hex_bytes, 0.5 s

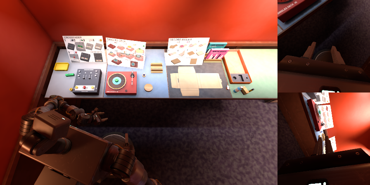R -108 1119 120, -6 6 100, 0 -100 6, 10. L -305 1111 275, 49 81 32, 57 -2 -82, 52. Base. Camera 1273, -1 91 41, 100 1 0

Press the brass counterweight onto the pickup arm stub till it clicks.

800800800800800800E8A66A4D684E7F67C27BD872800800800
